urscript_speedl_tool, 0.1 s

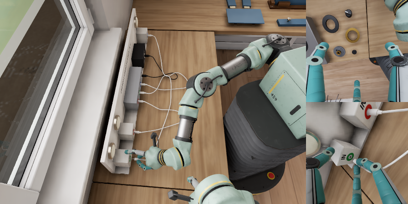R -100 914 255, -69 70 19, 67 72 -18, 44, tips 0 -68 147, 6 3 147, -13 8 149. L 114 700 45, 0 100 0, -29 0 96, 142, tips 0 82 147, 71 -41 147, -71 -41 147. Base. Camera 1690, -4 86 51, 100 4 0

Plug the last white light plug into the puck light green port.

speedl(in_tool([0.000, 0.000, 0.000, 0.00, 0.00, 0.00]), a=5) # right
rq_move(202) # right
set_thumb([0.000, 0.000, 0.000]) # right
set_index([0.000, 0.000, 0.000]) # right
set_middle([0.000, 0.000, 0.000]) # right
speedl(in_tool([0.000, 0.000, 0.000, 0.00, 0.00, 0.00]), a=5) # left
rq_move(0) # left
set_thumb([0.000, 0.000, 0.000]) # left
set_index([0.000, 0.000, 0.000]) # left
set_middle([0.000, 0.000, 0.000]) # left
set_base([0.000, 0.000, 0.00])
